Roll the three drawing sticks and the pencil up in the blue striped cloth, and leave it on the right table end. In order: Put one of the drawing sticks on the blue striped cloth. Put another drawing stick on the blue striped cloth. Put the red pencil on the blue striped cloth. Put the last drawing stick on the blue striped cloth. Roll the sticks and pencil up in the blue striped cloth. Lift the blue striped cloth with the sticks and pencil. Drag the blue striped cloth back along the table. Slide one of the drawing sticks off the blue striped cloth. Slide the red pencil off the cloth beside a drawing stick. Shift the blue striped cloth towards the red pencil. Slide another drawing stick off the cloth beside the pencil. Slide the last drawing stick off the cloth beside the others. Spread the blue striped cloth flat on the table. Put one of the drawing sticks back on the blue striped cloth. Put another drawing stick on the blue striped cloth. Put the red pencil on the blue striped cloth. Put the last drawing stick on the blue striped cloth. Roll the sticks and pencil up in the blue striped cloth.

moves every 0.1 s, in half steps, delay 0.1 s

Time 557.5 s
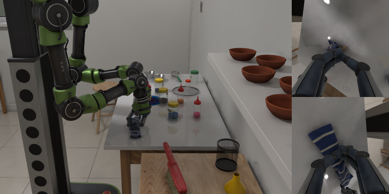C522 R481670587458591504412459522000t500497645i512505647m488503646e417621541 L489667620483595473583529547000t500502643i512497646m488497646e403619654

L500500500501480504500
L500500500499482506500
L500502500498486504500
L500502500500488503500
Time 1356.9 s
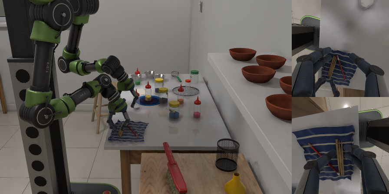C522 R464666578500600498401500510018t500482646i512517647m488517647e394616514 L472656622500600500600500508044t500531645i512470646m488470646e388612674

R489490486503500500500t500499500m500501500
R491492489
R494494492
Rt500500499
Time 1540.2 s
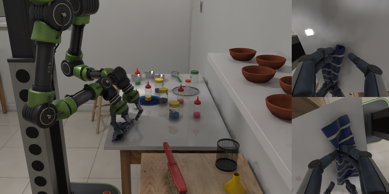C522 R467670581505600500403505523000t500492645i512507646m488508646e396617516 L478669611499600500597501477038t500528646i512473647m488473646e394615669

hold
Rt500499500i500500501 L498502501
Rt500496501i500504501m500503501
Rt500492501i500507501m500506501 L498504501
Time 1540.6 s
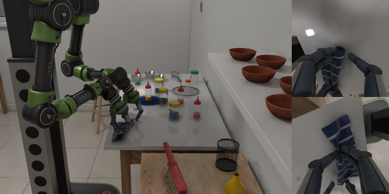C522 R467670581505600500403505523000t500492645i512508646m488508646e396617516 L479669612498600500597502477038t500528646i512473647m488473646e394615668

R500500500500500503500t500494501i500505500m500505501 L500504500498500501500
Rt500492500i500508500m500508500 L500504500500500503500
R502498499t500496500i500504500m500504500 L500504500
Rt500493500i500508500m500508500 L500506500
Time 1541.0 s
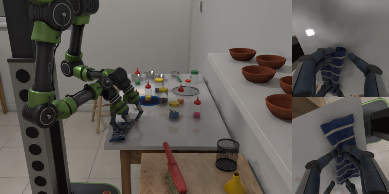C522 R467670581504600500403504523012t500485646i512514647m488514646e396617516 L478670612498600500597502477038t500528646i512473647m488473646e394615668

R503496500t500496500i500504500m500504500 L500506500
R503494503500500503500t500492500i500508500m500508500 L500506500
R505490506t500497500i500504500m500503500 L499504498500500503500
R505488506501500504500t500492500i500508500m500508500 L500504500
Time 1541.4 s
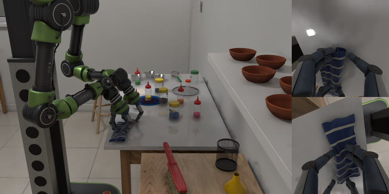C522 R468669581504600500403504523026t500478646i512520647m488521646e396618517 L479671612497600500597503477038t500528646i512473647m488473646e394615668

R504488507501500504500t500497500i500504500m500504500 L500504500
R502490506t500493500i500507500m500507500 L498504501
R502492506500500503500t500497500i500503500m500503500 L500504500
R503494503t500495500i500505500m500505500
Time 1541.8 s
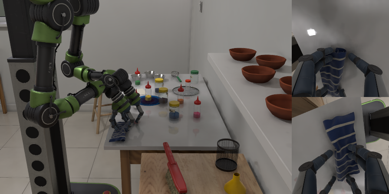C522 R468668582501600500403501523039t500472646i512527647m488527646e397618519 L479672612496600500597504477038t500528646i512473647m488473646e394616667

Ri500503500m500503500 L499502498
hold
R500498500 L497500500
hold
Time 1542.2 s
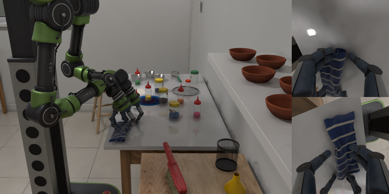C522 R469667582500600500403500524048t500467646i512532647m488531646e398618520 L479672612496600500597504477038t500528646i512473647m488473646e394616667

hold
hold
Lt500499500i500501500m500501500
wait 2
L499500498
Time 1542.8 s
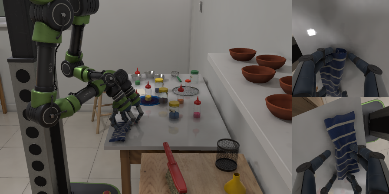C522 R469667582500600500403500523048t500467646i512532647m488532646e398618520 L478672612496600500597504477037t500528646i512474647m488474646e394616667

L499502498500500497500
L499502496
hold
L497502497
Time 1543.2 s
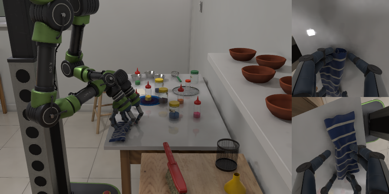C522 R469667582500600500403500523048t500467646i512532647m488532646e398618520 L478673612497600500597503477036t500527646i512474647m488474646e394615668

hold
L499502498
hold
L500500500
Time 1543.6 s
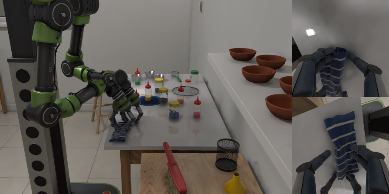C522 R469667582500600500403500523048t500467646i512532647m488532646e398618520 L478673612497600500597503477036t500527646i512474647m488474646e394615668

hold
hold
hold
hold
hold
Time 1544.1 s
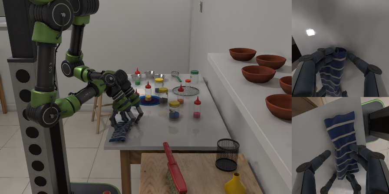C522 R469667582500600500403500523048t500467646i512532647m488532646e398618520 L478673611497600500597503477035t500527645i512474647m488474646e394616668

Lt500499500
Lt500498500i500502500m500502500
L498502501t500494498i500504499m500504499
Li500505499m500505499
Lt500494498i500505499m500505499
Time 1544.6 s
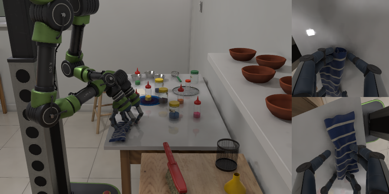C522 R469667582500600500403500523048t500467646i512532647m488532646e398618520 L478673612497600500597503477032t500525645i512476646m488475646e394616668

hold
Lt500497500i500503500m500503500
L499500498t500498500
L499502498
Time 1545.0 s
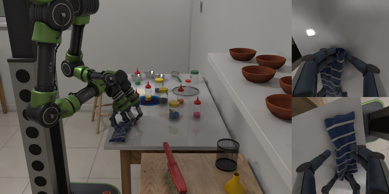C522 R469667582500600500403500523048t500467646i512532647m488532646e398618520 L478673612497600500597503477022t500519643i512480645m488480645e394615668

Lt500500501
L500502500t500501501
Li500499500m500499500
Lt500502501
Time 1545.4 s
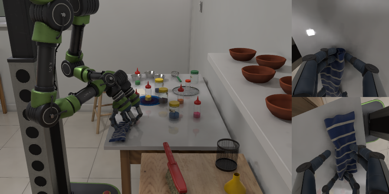C522 R469667582500600500403500523048t500467646i512532647m488532646e398618520 L478673612497600500597503477019t500518644i512482646m488481646e394615668

Li500499501m500499501
Lt500503502i500499501m500498501
Lt500502501m500499500
Lt500498500i500503499m500502500
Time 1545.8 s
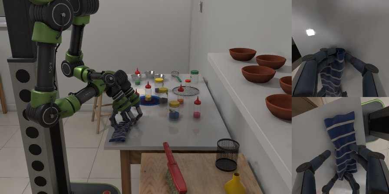C522 R469667582500600500403500523048t500467646i512532647m488532646e398618520 L478673611497600500597503477020t500518644i512480646m488480646e394616668

L498502501t500496499i500505499m500504499
L498500501
Lm500503499
L497500500t500498500i500502500m500503500
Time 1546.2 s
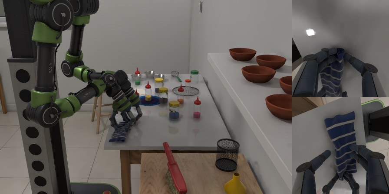C522 R469667582500600500403500523048t500467646i512532647m488532646e398618520 L478673612497600500597503477014t500515644i512484646m488483645e394616668

L499502498t500498500
Li500502500
L500502500t500498500m500502500
Lt500498500i500502500m500502500
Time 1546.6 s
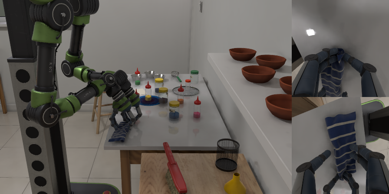C522 R469667582500600500403500523048t500467646i512532647m488532646e398618520 L478673612497600500597503477010t500513643i512486646m488485645e394616668

Lm500503500
Lt500498500i500502500
hold
Lt500498500i500502500m500502500
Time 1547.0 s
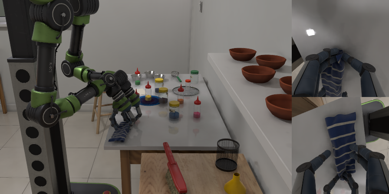C522 R469667582500600500403500523048t500467646i512532647m488532646e398618520 L478673612497600500597503477007t500511643i512487646m488487645e394616668

L498500501t500498499i500502499
Li500502499m500502499
Lt500498500m500502500
L500502500
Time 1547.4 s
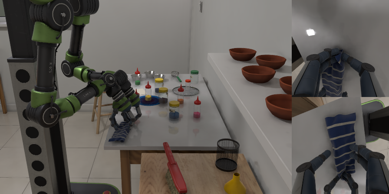C522 R469667582500600500403500523048t500467646i512532647m488532646e398618520 L478673612497600500597503477003t500509643i512489645m488488645e394615668

Li500501500
Lt500499500i500502500m500502500
L499500498
Lt500498500
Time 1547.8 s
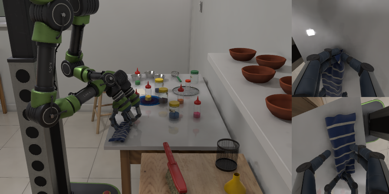C522 R469667582500600500403500523048t500467646i512532647m488532646e398618520 L478673612497600500597503477002t500509643i512490645m488489645e394615668

Lm500502500
L500502500i500502500
Lt500498499m500503500
Lt500498499
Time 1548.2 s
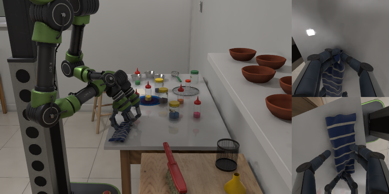C522 R469667582500600500403500523048t500467646i512532647m488532646e398618520 L478673612497600500597503477000t500508644i512491645m488490645e394616668

Li500502499
hold
hold
hold
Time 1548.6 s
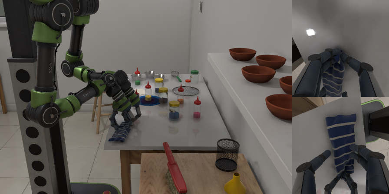C522 R469667582500600500403500523048t500467646i512532647m488532646e398618520 L478673612497600500597503477000t500507643i512492645m488491645e394616668

Li500502500
L500500500
hold
L498498501t500498499m500502499
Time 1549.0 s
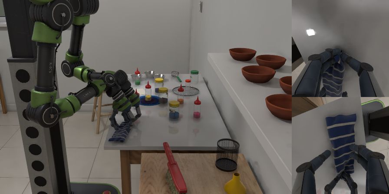C522 R469667582500600500403500523048t500467646i512532647m488532646e398618520 L478673612497600500597503477000t500507643i512492645m488491645e394616668

L497496500500500497500
L497492500
L499488498
L499486498
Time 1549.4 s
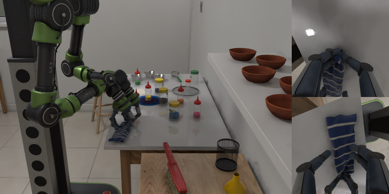C522 R469667582500600500403500523048t500467646i512532647m488532646e398618520 L478672612498600500597502477000t500507643i512492646m488491645e394615668

L499486498499500498500
L499486498
L499486498500500497500
L499486498
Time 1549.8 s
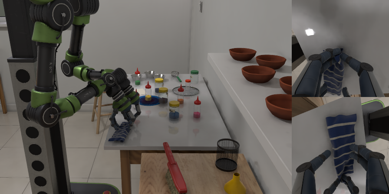C522 R469667582500600500403500523048t500467646i512532647m488532646e398618520 L478670611499600500597501477000t500507643i512492646m488492645e394615669

L499484498
L497484497
L497484497499500498500
L497486497
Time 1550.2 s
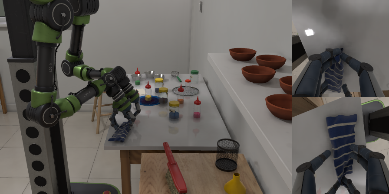C522 R469667582500600500403500523048t500467646i512532647m488532646e398618520 L478667611499600500597501477000t500507643i512492646m488492645e394615669

L499490498
L499490498
L499492498502500499500
L499494498
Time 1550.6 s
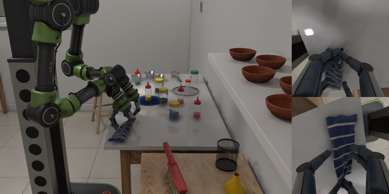C522 R469667582500600500403500523048t500467646i512532647m488532646e398618520 L478665611500600500597500477000t500507643i512492646m488492645e394615669

hold
hold
hold
hold
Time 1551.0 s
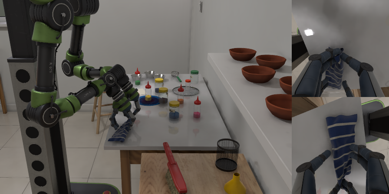C522 R469667582500600500403500523048t500467646i512532647m488532646e398618520 L478665610501600500597500477000t500507643i512492646m488492645e394615670

hold
R498500501
R500500503 L499498498
R501500504
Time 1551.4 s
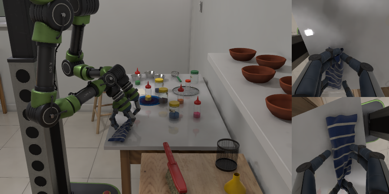C522 R469667582500600500403500523048t500467646i512532647m488532646e398618520 L478665610501600500597500477000t500507643i512492646m488492645e394615670

R501500504500500503500 L497496500
R502500506
R504500507 L498496501
R505500509500500503500 L500496500
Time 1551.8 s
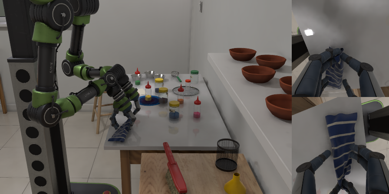C522 R469667583499600500403499523048t500467646i512532647m488532646e398619521 L478665610501600500597500477000t500507643i512492646m488492645e395615670

R505502509
R505504509 L500496497
R504506507 L499496498
R502508506501500502500 L499494498
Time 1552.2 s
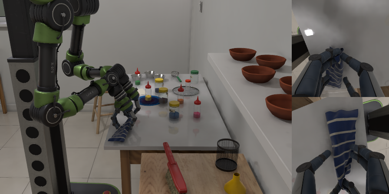C522 R470667585498600500403498523048t500467646i512532647m488532646e400619523 L478664610501600500597500477000t500507643i512492646m488492645e395615670

R501510504
R501510502 L499494498
R501510502
R501512502 L499494498
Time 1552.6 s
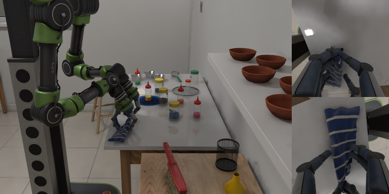C522 R471669586497600500403497523048t500467646i512532647m488532646e400620523 L478663610501600500597500477000t500507643i512492646m488492645e395615670

R498512501
R498512501 L499494498
R500510500t500501500
R500510500 L499496498
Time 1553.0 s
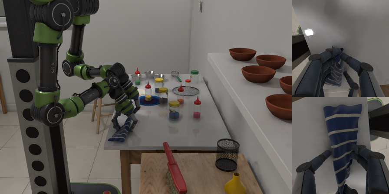C522 R471671586497600500403497523048t500467646i512532647m488532646e401620523 L478663610500600500597500477000t500507643i512492646m488492645e395615670

L500496500498500501500
R499506498
hold
L499498498
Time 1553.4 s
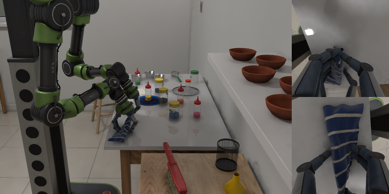C522 R471673586497600500403497523047t500468646i512532647m488532646e401620524 L478662610500600500597500477000t500507643i512492646m488492645e395615669

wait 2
Rt500499500
Rt500502500i500497500m500497500
Ri500498500m500499500
Rm500499500
Rt500502500i500499500m500499500
R498500501t500503500i500497500m500497500
Rt500502500i500498500m500499500
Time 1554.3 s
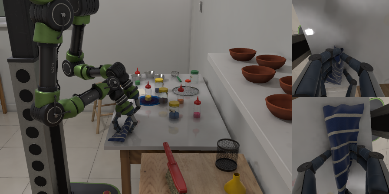C522 R471673586497600500403497523043t500470646i512530647m488530647e400619523 L478662610500600500597500477000t500507643i512492646m488492645e395615669

Rt500502500m500499500
Rt500502500i500498500m500499500
Rt500503500i500497500m500496500
Ri500498500m500499500
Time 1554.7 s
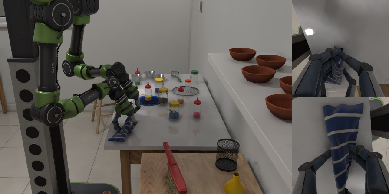C522 R471673586497600500403497523039t500472646i512527647m488528646e400620523 L478662610500600500597500477000t500507643i512492646m488492645e395615669

Ri500498500m500499500
Rt500502500m500499500
Ri500498500
hold
Rt500502500m500498500
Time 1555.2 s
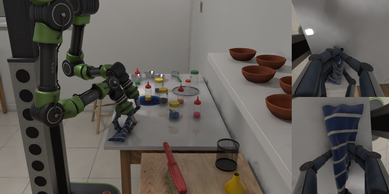C522 R471673586497600500403497523034t500475646i512525647m488526646e400620523 L478662610500600500597500477000t500507643i512492646m488492645e395615669

Ri500499500
Ri500499500
Rt500501500i500498500m500499500
Rt500501500m500499500
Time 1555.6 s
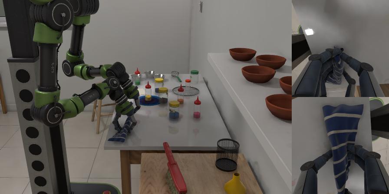C522 R471673586497600500403497523031t500476645i512524647m488524646e400620523 L478662610500600500597500477000t500507643i512492646m488492645e395615669

hold
Rt500502500i500499500m500499500
Ri500499500m500499500
hold
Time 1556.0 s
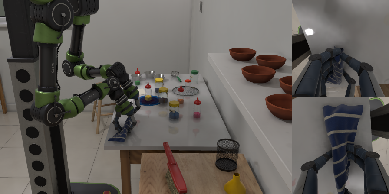C522 R471673586497600500403497523028t500478645i512522647m488523646e400620523 L478662610500600500597500477000t500507643i512492646m488492645e395615669

Ri500498500m500498500
Rt500501500
hold
Rt500502500m500499500
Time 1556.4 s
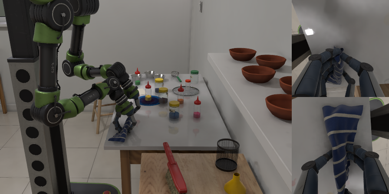C522 R471673586497600500403497523026t500479645i512521647m488522646e400620523 L478662610500600500597500477000t500507643i512492646m488492645e395615669

Ri500499500m500499500
hold
Ri500498500m500499500
Rt500501500m500499500
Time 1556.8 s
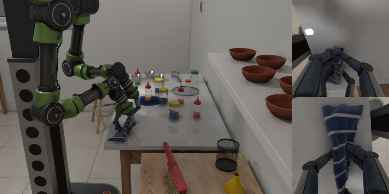C522 R471673586497600500403497523023t500480645i512520647m488521646e400620523 L478662610500600500597500477000t500507643i512492646m488492645e395615669

hold
Rm500499500
Rt500501500i500499500m500499500
hold
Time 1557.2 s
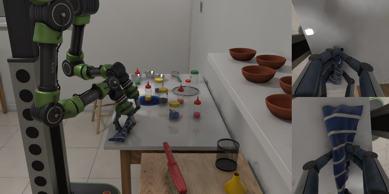C522 R471673586497600500403497523022t500481645i512519647m488520646e400620523 L478662610500600500597500477000t500507643i512492646m488492645e395615669

Rm500499500
Rt500501499i500499499m500499500
hold
Rt500501500m500499500
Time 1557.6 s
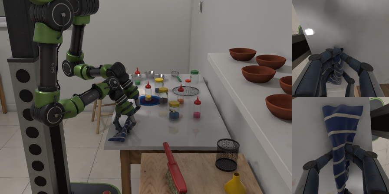C522 R471673586497600500403497523020t500482645i512518646m488519646e400620523 L478662610500600500597500477000t500507643i512492646m488492645e395615669

hold
hold
hold
hold
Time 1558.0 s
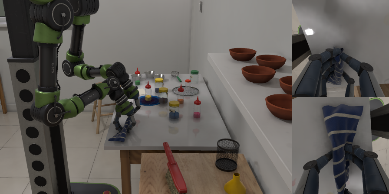C522 R471673586497600500403497523019t500482645i512517646m488518646e400620523 L478662610500600500597500477000t500507643i512492646m488492645e395615669

Ri500499500
hold
hold
hold
hold
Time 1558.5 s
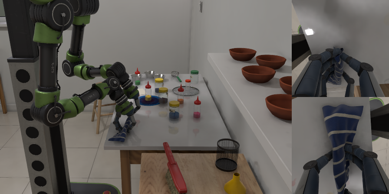C522 R471673586497600500403497523018t500482645i512517646m488518646e400620523 L478662610500600500597500477000t500507643i512492646m488492645e395615669

hold
hold
R500500500
hold
hold
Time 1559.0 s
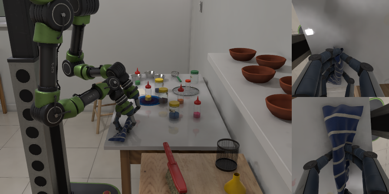C522 R471673586497600500403497523018t500482645i512517646m488518646e400620523 L478662610500600500597500477000t500507643i512492646m488492645e395615669

R500498500
hold
R500496500
R500496500
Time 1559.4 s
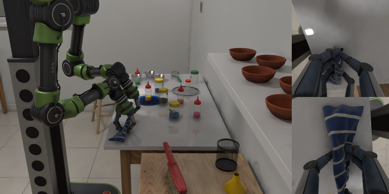C522 R471673586497600500403497523018t500483645i512517646m488518646e401620524 L478662610500600500597500477000t500507643i512492646m488492645e395615669

R500494500498500501500
hold
R499494498
hold
